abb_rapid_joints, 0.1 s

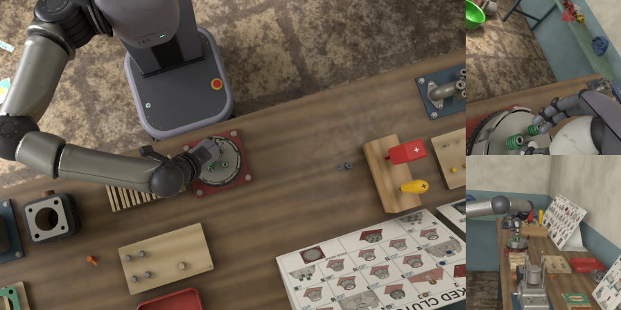R joints 110 34 72 100 -42 -60 -63, 419 35 131, 1 0 -100, -39 92 0, 25, tips 12 21 105, 20 58 106, 5 59 106, -9 34 55. Torso joints 699. Base. Camera 548 61 1122, -11 3 -99, 30 95 0
MoveAbsJ [109.9,33.6,71.7,99.6,-42.2,-59.6,-62.9], vmax, fine, tool0;
g_MoveTo 25.2;
Set_thumb [12.2,20.7,104.7];
Set_index [19.6,58.4,105.6];
Set_middle [5.5,58.6,105.6];
Set_ring [-8.9,34.2,54.8];
Set_torso [699.0];
Set_base [0.0,0.0,0.0];

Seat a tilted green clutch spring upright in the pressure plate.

MoveAbsJ [113.9,35.4,68.1,103.7,-44.6,-51.4,-51.0], vmax, fine, tool0;
g_MoveTo 25.7;
Set_thumb [12.4,21.0,104.7];
Set_index [19.4,58.6,105.6];
Set_middle [5.5,59.0,105.6];
Set_ring [-8.9,33.9,54.2];
Set_base [0.0,0.1,0.0];
